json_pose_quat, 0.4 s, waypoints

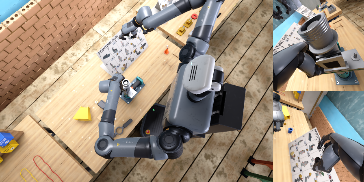R 470 -370 334, 0 0 -100, 94 34 1, 16, tips 17 24 108, 26 68 109, 6 44 75, -13 40 66. L 449 -97 181, -9 1 -100, 7 100 0, 29, tips 17 -24 124, 26 -70 125, 6 -69 125, -13 -41 66. Base. Camera 229 252 1302, 8 -28 -96, -96 -28 0
{"right": {"position": [0.470, -0.370, 0.334], "rotation": [0.001, 0.576, 0.818, 0.003], "gripper": 0.016, "thumb": [0.017, 0.024, 0.108], "index": [0.026, 0.068, 0.109], "middle": [0.006, 0.044, 0.075], "ring": [-0.013, 0.040, 0.066]}, "left": {"position": [0.449, -0.097, 0.181], "rotation": [0.043, -0.033, -0.998, -0.003], "gripper": 0.029, "thumb": [0.017, -0.024, 0.124], "index": [0.026, -0.070, 0.125], "middle": [0.006, -0.069, 0.125], "ring": [-0.013, -0.041, 0.066]}, "base": [0.000, 0.000, 0.000]}

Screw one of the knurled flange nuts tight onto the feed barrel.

{"right": {"thumb": [0.017, 0.023, 0.108]}, "left": {"position": [0.446, -0.097, 0.182], "rotation": [0.044, -0.029, -0.999, -0.003]}}
